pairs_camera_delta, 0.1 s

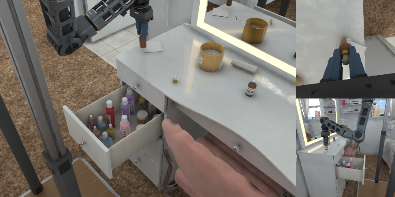R -25 -291 1296, 3 69 73, -69 -51 51, 18. Camera 1097, 2 -72 -69

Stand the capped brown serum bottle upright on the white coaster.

position x=+20 y=-13 z=+15 rotation rx=-1.4 ry=-1.1 rz=+1.1 grip=-4
